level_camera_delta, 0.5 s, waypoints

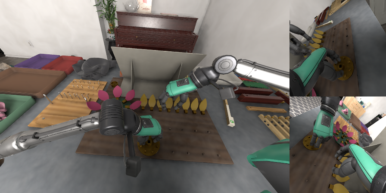R 128 312 260, 0 100 0, -99 0 12, 33, tips 15 23 125, 24 71 126, 6 71 125, -10 40 66, -21 40 59. L 40 385 146, 0 100 0, -93 0 -37, 31, tips 15 -24 125, 24 -70 126, 6 -70 125, -10 -40 66, -22 -38 60. Base. Camera 428, 4 70 71, 100 -6 0

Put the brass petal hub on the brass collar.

R500500500500500500501t500499500i500500500r500500499l500500500 L499511500500500500502t500502500i500500500m500500500r500500500l501500500 B500500500
